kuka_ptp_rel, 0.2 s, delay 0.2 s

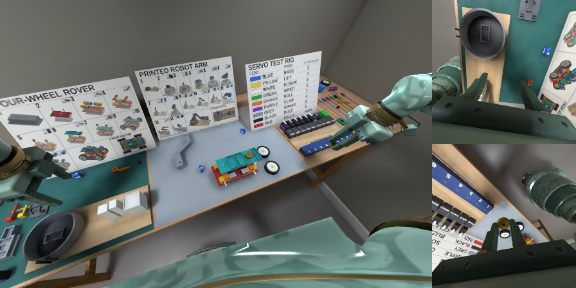R joints 103 102 -102 110 -105 92 91, 334 -485 151, 12 27 -95, -92 39 0, 24. L joints 79 78 -77 121 -129 107 101, 383 365 145, 0 0 -100, 100 4 0, 69. Torso joints 354. Base. Camera 134 -19 534, 60 -15 -78, -24 -97 0

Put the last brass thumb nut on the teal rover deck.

R: PTP_REL {A1 0.02, A2 0.09, A3 0.07, A4 0.21, A5 -0.08, A6 0.06, A7 0.12}
R: GRIP(16.4)
L: PTP_REL {A1 -0.04, A2 0.15, A3 0.02, A4 0.04, A5 0.08, A6 -0.12, A7 -0.04}
SET_base({forward 1.5, left 47.5, turn_left -2.59})
